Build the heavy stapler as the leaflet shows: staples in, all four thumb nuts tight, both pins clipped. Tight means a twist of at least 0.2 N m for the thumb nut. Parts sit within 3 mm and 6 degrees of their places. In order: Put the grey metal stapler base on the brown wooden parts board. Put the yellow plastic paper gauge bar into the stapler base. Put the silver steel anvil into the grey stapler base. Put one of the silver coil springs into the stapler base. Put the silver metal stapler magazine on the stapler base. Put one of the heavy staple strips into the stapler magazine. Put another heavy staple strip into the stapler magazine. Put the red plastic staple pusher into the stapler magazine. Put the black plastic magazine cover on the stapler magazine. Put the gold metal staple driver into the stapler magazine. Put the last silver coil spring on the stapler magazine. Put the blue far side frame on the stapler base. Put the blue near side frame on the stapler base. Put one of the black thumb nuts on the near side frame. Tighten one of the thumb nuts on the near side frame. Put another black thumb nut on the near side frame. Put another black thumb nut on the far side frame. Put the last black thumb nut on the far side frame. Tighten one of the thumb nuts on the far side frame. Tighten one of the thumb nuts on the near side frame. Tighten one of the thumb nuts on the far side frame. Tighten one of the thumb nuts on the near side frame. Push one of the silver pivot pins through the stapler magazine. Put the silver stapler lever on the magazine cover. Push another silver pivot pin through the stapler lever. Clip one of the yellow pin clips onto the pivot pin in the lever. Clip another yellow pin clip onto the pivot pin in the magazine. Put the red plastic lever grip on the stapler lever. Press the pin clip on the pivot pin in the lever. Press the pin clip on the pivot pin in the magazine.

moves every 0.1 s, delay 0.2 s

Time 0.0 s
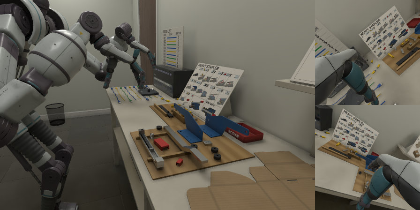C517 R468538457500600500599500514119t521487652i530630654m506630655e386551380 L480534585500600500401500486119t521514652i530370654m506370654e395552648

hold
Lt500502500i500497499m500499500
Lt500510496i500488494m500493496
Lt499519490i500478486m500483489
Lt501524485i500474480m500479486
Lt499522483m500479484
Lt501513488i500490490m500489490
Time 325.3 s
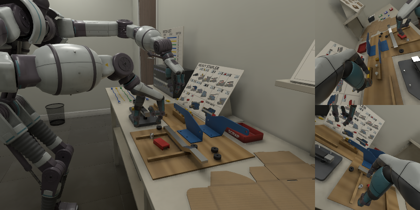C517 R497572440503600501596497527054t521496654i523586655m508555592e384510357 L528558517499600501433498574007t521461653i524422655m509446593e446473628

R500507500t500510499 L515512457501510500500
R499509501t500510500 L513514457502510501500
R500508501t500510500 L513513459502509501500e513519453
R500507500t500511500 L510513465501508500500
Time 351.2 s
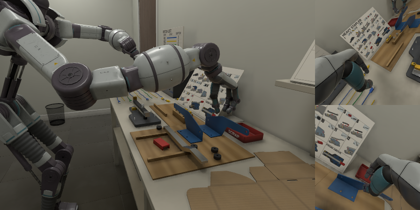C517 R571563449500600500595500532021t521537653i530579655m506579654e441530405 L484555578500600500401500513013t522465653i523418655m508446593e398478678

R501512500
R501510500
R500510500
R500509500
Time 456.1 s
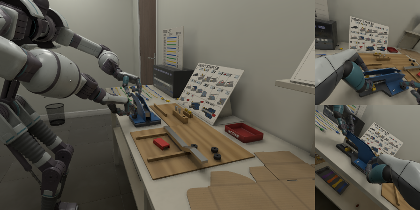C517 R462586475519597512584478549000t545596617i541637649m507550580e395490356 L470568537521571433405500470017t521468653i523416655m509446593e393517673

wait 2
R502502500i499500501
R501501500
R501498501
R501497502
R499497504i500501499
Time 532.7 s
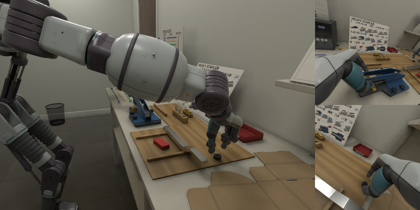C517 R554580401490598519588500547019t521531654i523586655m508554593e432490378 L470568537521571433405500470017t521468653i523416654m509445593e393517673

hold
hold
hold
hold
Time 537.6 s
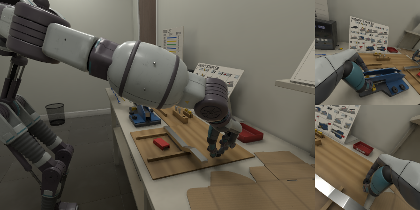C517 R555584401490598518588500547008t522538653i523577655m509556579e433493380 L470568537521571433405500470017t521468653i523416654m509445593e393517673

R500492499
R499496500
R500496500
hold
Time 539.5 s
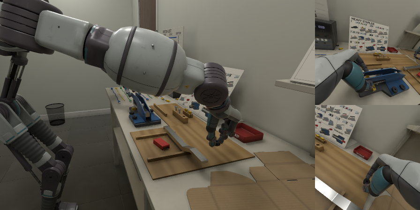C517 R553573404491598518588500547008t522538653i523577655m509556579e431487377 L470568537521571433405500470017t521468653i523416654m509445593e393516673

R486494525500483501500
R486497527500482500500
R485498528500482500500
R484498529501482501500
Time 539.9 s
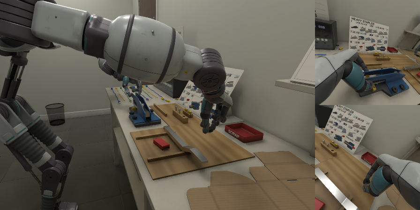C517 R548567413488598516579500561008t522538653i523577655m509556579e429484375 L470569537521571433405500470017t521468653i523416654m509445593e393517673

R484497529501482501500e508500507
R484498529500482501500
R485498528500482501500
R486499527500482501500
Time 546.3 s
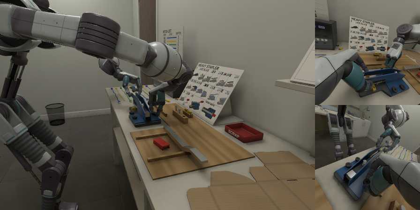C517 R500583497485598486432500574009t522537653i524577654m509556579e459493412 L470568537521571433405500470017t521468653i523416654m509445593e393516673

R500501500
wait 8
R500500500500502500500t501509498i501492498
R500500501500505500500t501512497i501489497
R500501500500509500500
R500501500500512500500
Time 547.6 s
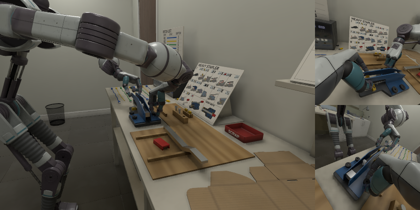C517 R501583497484598486434500575009t522537653i524577654m509556579e459494412 L470568537521571433405500470017t521468653i523416654m509445593e393516673

R500500500500515500500e493498486
R501500500501516500500t502512497
R501501499501516500500
R501501499501516500500
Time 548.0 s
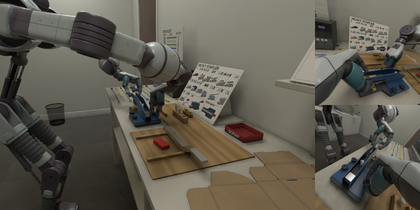C517 R501583497482598489448500585008t521537653i524576654m509556579e456494408 L470568537521571433405500470017t521468653i523416654m509445593e393516673

R501501499500516500500e491497485
R501501500500516500500
R501500500501516500500
R500500500501515499500
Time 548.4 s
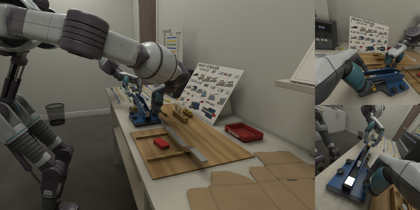C517 R501583496480598493468500595008t522537653i524576654m509556579e452493402 L470568537521571433405500470017t521468653i523416654m509445593e393516673

R500501499501515499500
R500501499500516500500e490495486
R500501499500516500500
R500500500500514500500
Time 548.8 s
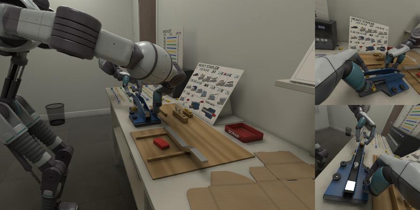C517 R501583496479598498489500599008t522537653i524576654m509556579e448492396 L470568537521571433405500470017t521468653i523416654m509445593e393516673

R500501500501511500500
R500501500501507500500
hold
R500501501500501499500
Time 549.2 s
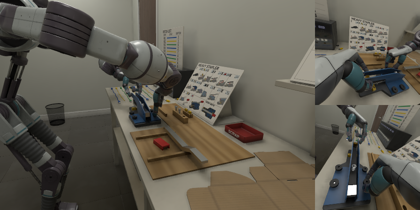C517 R501583496479598502508500600008t522537653i524576654m509556579e445491391 L470568537521571433405500470017t521468653i523416654m509445593e393516673

hold
hold
R500501500t501509498i501493498
Rt500503499i500498499
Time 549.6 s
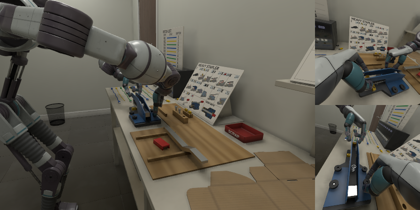C517 R501583496480598502510500600008t521537653i524576654m509556579e444490390 L470568537521571433405500470017t521468653i523416654m509445593e393516673

Rt500499500i500501500
hold
Rt500499500i500501500
Ri500501500
Rt500497500i499503500
Rt500495500i499507500m500499503
Rt500495500m500497505
Rt500498500m500499509
Rm500500508
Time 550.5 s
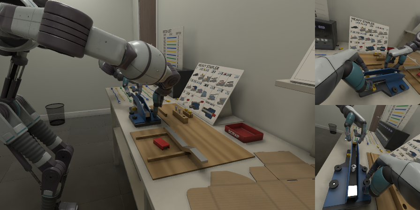C517 R501583496480598502509500600015t521532653i523580654m509555579e444491390 L470568537521571433405500470017t521468653i523416654m509445593e393516673

Ri500501500m500500504
Rm500500503
Rm500500503
hold
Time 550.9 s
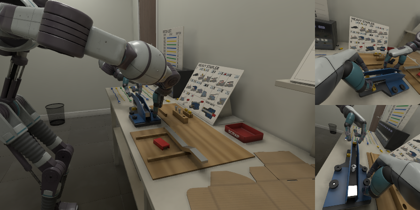C517 R501583496480598502509500600019t521530653i523585654m509554588e444490390 L470568537521571433405500470017t521468653i523416654m509445593e393516673

Rm500500503
R500498500m500501502
R500496500
R500492500
R500488500e500492499
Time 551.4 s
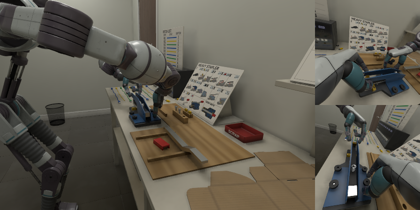C517 R501583496480598502509500600019t521530653i523585654m509554592e444490390 L470568537521571433405500470017t521468653i523416654m509445593e393516673

R503486497501498500500
R508488492503494499500
R513494487506489499500
R518497483507486498500
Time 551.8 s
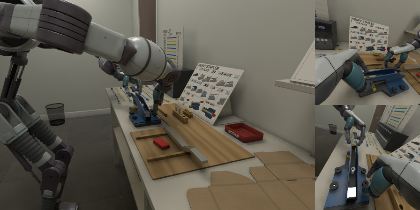C517 R501578496480598503508499600019t521530653i523585654m509554593e444488390 L470568537521571433405500470017t521468653i523416654m509445593e393516673

R520501482508484498500
R521501482508484498500e507512511
R520502483508485498500
R519501484507485498500
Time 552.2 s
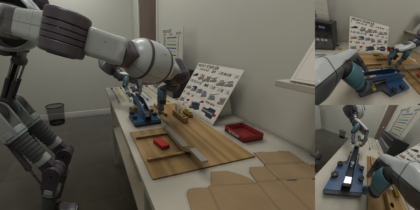C517 R508576490482598508490490599019t521530653i523585654m509554593e444493391 L470568537521571433405500470017t521468653i523416654m509445593e393516673

R516501486506487498500
R512500490504491498500
R507501494501495499500
R503500498
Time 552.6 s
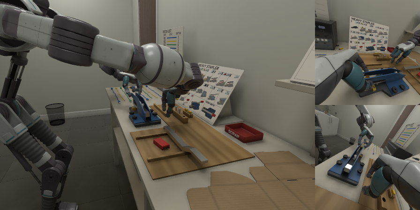C517 R515577483483597516470480593019t521530653i523585654m509554593e447497396 L470568537521571433405500470017t521468653i523416654m509445593e393516673

R501500500
hold
R500500500500500500500
hold
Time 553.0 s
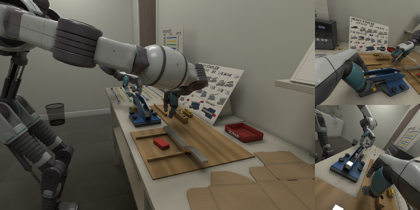C517 R517577482483597516466479592019t521530653i523585654m509554593e448498398 L470568537521571433405500470017t521468653i523416654m509445593e393516673

hold
Rt506503500i500505501m500500501
Rt535519497i499526500m499503521
Rt559542482i505560489m497534554
Rt559564462i509576473m495597554
Rt528574447i512562469m499622519
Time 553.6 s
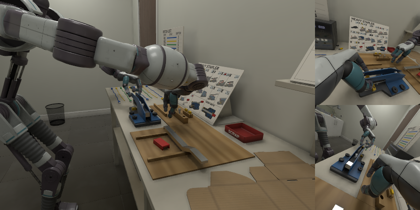C517 R517577482483597516466479591019t531534654i522593655m509554597e448498398 L470568537521571433405500470017t521468653i523416654m509445593e393516673

Rt497561453i511535475m501603479
Rt484537471
Rt491512490i504503497m501515487
Rt496497506i503491509m500479515
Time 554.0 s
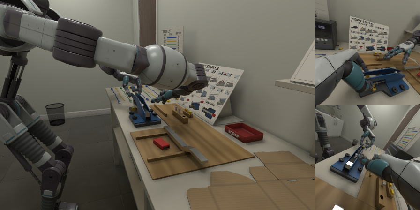C517 R517577482483597516466479592039t589613602i534671626m506672641e448498398 L470568537521571433405500470017t521468653i523416654m509445593e393516673

Rt492486517i503481516m500408525
Rt481478522i502466524m501368483
Rt469476517i502475517m501391438
Rt475484509i501484509
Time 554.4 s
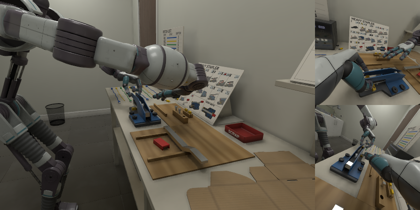C517 R517577482483597516466479592021t576621600i539667631m506658648e448498398 L470568537521571433405500470017t521468653i523416654m509445593e393516673

Rt485491504i500491504
Rm500499491
Rt500497501m500501493
R500501500t500498500m500501494
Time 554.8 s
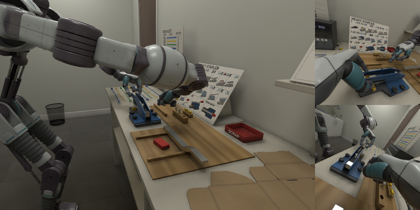C517 R517577482483597516466479592000t545598617i540640648m507549588e448498398 L470568537521571433405500470017t521468653i523416654m509445593e393516673

R500503500
R500507500
R501513500e502503503
R501517500
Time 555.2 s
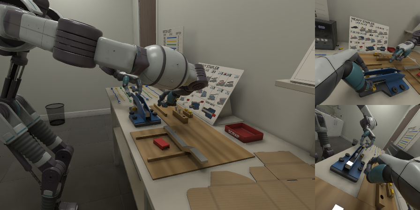C517 R517577482483597516466479592000t544596617i540637649m507550581e448499398 L470568537521571433405500470017t521468653i523416654m509445593e393516673

R500518500
R500514500
R500511500
R500506500
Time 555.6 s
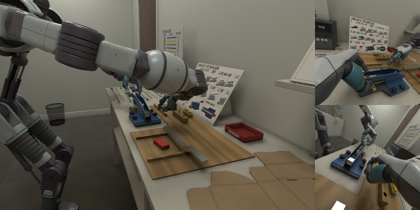C517 R517583482483597516466479591000t544596617i540637649m507550580e449501399 L470568537521571433405500470017t521468653i523416654m509445593e393517673

hold
hold
hold
hold
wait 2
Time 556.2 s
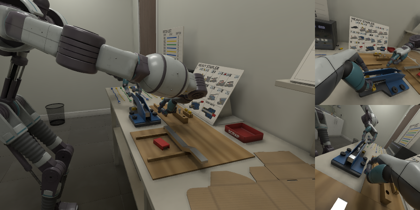C517 R517586482483597516466479592000t544596617i540637649m507550580e449503400 L470568537521571433405500470017t521468653i523416654m509445593e393517673

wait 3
R500501500
R500503500
R500504500
R500504500
R500504500
hold
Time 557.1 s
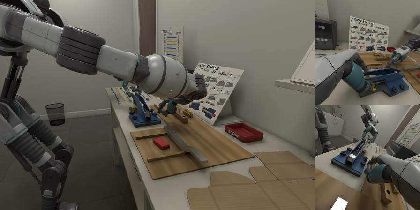C517 R517587482483597516466479591000t544596617i540637649m507550580e449503400 L470568537521571433405500470017t521468653i523416654m509445593e393517673

R499502499
R498501496
R497501492
R497500490e497496495
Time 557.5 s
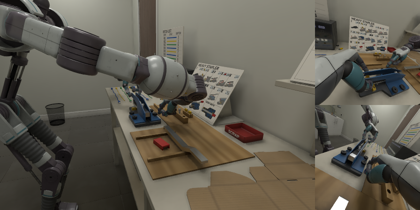C517 R517588482483597516466479591000t544596617i540637649m507550580e449504400 L470568537521571433405500470017t521468653i523416654m509445593e393517673

R497500491
R497500492i501499501
R496501492i502499501
R494500492
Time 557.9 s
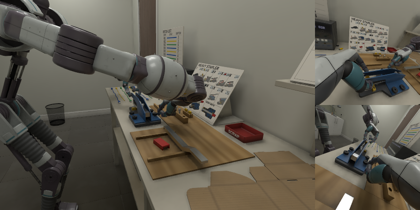C517 R516588478483597516466479592000t544596617i538637649m507550580e448502398 L470568537521571433405500470017t521468653i523416654m509445593e393516673

R492500493i504498500
R491500494i505499500
R491500496
R492499499i501501500
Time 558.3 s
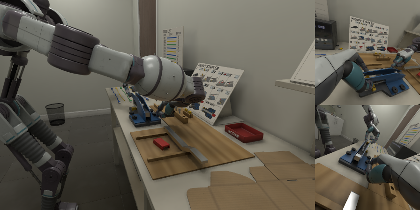C517 R514589475483597516466479592000t544596617i540634650m507550580e446502396 L470568537521571433405500470017t521468653i523416654m509445593e393516673

R492500501i499501500
R493500503i498502499
R493500504
R494500506i499505498
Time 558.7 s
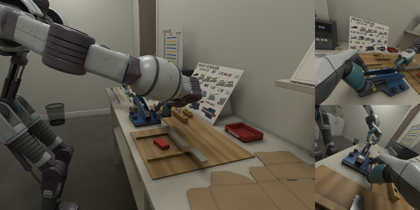C517 R511589475483597516466479592000t544596617i541633651m507550580e444502393 L470568537521571433405500470017t521468653i523416654m509445593e393516673

R494500507
R495500508i499507498
R497500508i499507497e502497501
R499500508i499507497
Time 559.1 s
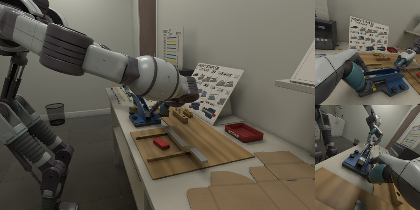C517 R508589477483597516465479591000t544596617i541633651m507550580e443502392 L470568537521571433405500470017t521468653i523416654m509445593e393516673

R500500509
R501500509i498506498
R502499509i496505498
R503499508i496503499
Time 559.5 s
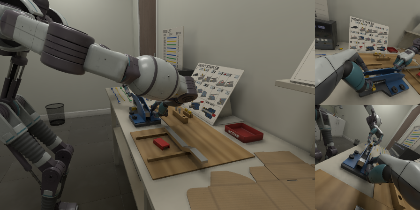C517 R507589479483597516465479591000t544596617i542637649m507550580e443502392 L470568537521571433405500470017t521468653i523416654m509445593e393516673

R504499508i496501500
R506500507
R506500506i497498501
R507500504i498497501
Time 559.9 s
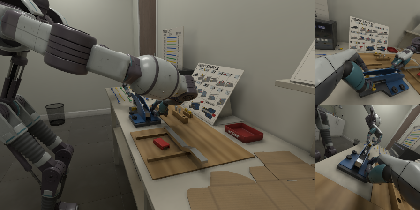C517 R508588482483597516465479591000t544596617i540641648m507550580e445502394 L470568537521571433405500470017t521468653i523416654m509445593e393516673

R507500503i499496502
R507500501i500495502
R507501500i500495502
R507501498i500495502
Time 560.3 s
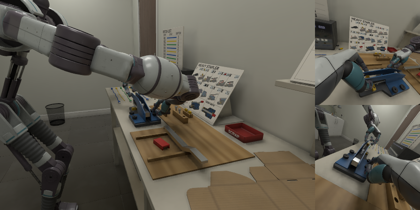C517 R511588484483597516465479591000t544596617i538640648m507550580e446503396 L470568537521571433405500470017t521468653i523416654m509445593e393516673

R507501497i500494502
R506501496i500494502
R506501494i500493502
R505501493i501494502e502497502
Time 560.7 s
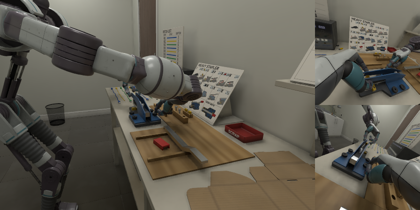C517 R513588484483597516466479591000t544596617i539639649m507550580e447503398 L470568537521571433405500470017t521468653i523416654m509445593e393516673

R504500493i501494502
R503500492i502495502
R502501492
R501501491i503497501
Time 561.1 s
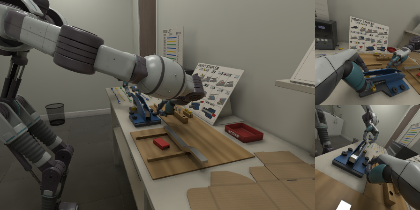C517 R515588482483597516466479592000t544596617i538635650m507550580e448503399 L470568537521571433405500470017t521468653i523416654m509445593e393516673

R500500491
R499500491
R497500491i503500500
R495500492i503501500
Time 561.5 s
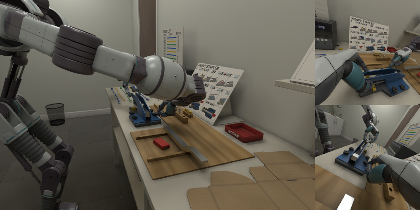C517 R516588478483597516466479592000t544596617i539633651m507550580e447503398 L470568537521571433405500470017t521468653i523416654m509445593e393516673

R493500493i502502500
R493500495i499503499
R492501496
R492500498
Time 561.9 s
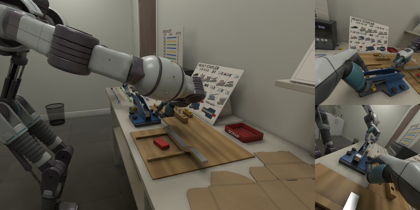C517 R514588475483597516466479592000t544596617i542634651m507550580e446503396 L470568537521571433405500470017t521468653i523416654m509445593e393516673

R491500500i499503499
R492500503e498496496
R492501505i501505498
hold
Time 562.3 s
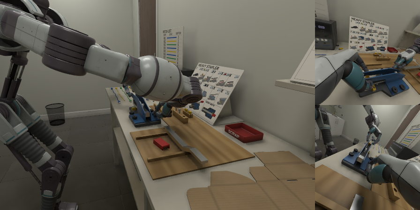C517 R511589474483597516466479592000t544596617i539633651m507550580e444503393 L470568537521571433405500470017t521468653i523416654m509445593e393516673

Ri501507497
Ri500507497
hold
Ri499506498
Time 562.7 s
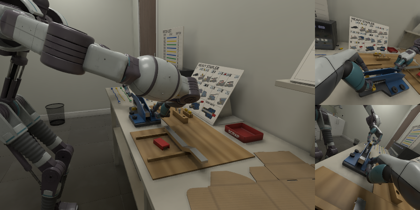C517 R509589475483597516465479591000t544596617i541634650m507550580e443502392 L470568537521571433405500470017t521468653i523416654m509445593e393516673

Ri498506498
R499499503i498506498
R498499506
R497499507
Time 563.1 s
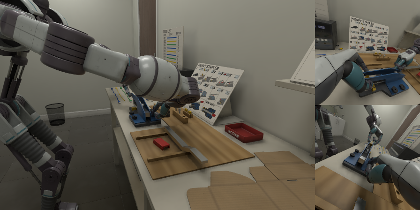C517 R509589475483597516465479591000t544596617i541636650m507550580e443502392 L470568537521571433405500470017t521468653i523416654m509445593e393516673

R497499508i498506498
R497499508i497506498
R498499509i497505498
R500499509i497505498
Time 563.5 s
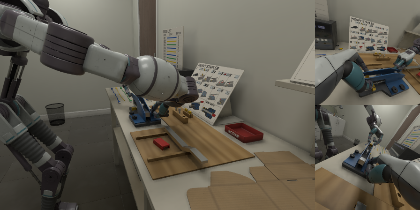C517 R508589477483597516465479591000t544596617i541637650m507550580e443502392 L470568537521571433405500470017t521468653i523416654m509445593e393516673

R502500509
R503500508i496502499
R504500508
R505499507
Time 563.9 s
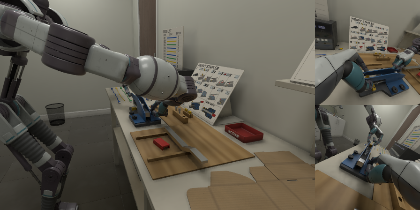C517 R507589481483597516465479591000t544596617i541642648m507550580e444502393 L470568537521571433405500470017t521468653i523416654m509445593e393516673

R506499507i498497501
R507500505i498496501
R507500504i499495502
R507500502i500495502
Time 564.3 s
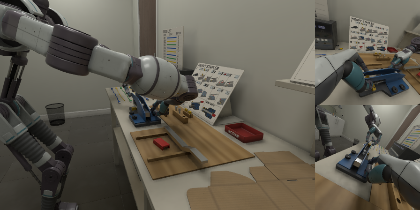C517 R509589483483597516465479591000t544596617i539641647m507550580e445503395 L470568537521571433405500470017t521468653i523416654m509445593e393516673

R508500501e505498506
R508501499i500495502
R508501498i500494502
R506501496
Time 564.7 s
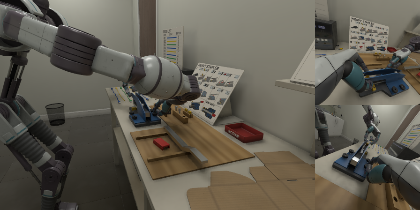C517 R512589484483597516465479591000t544596617i539639648m507550580e447503397 L470568537521571433405500470017t521468653i523416654m509445593e393516673

R506500495i500494503
R505500493i500494503
R504501493i501494503
R503501492i501494502
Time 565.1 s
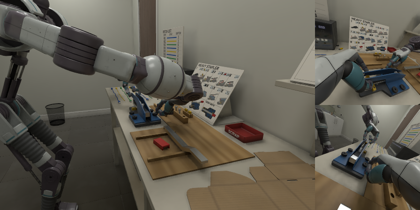C517 R514589483483597516466479592000t544596617i539637649m507550580e448503399 L470568537521571433405500470017t521468653i523416654m509445593e393516673

R503501492
R502501492i502496501
R500500492
R498500492i503500500
